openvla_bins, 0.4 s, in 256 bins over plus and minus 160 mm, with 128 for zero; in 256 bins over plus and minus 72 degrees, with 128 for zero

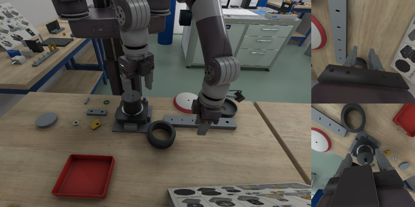R -57 -46 487, -2 74 68, -75 44 -49, 73. L 159 83 507, -2 73 68, -6 68 -73, 36. Base. Camera 499, 2 -73 -68

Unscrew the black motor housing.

111 113 139 127 147 145 221 128 128 128 128 128 128 98 128 128 128
